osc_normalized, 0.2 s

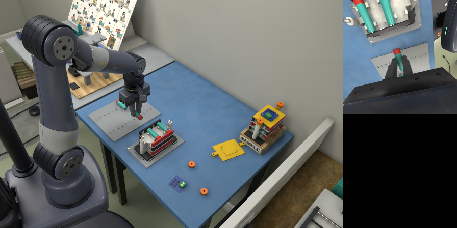R 374 145 97, 0 1 -100, -97 -24 0, 17. Base. Camera 72 -612 878, 38 61 -70, 87 -49 4

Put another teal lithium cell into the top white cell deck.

[-0.050, -0.291, 0.097, 0.000, 0.000, 0.000, 1.00, 0.000, 0.000, 0.000]
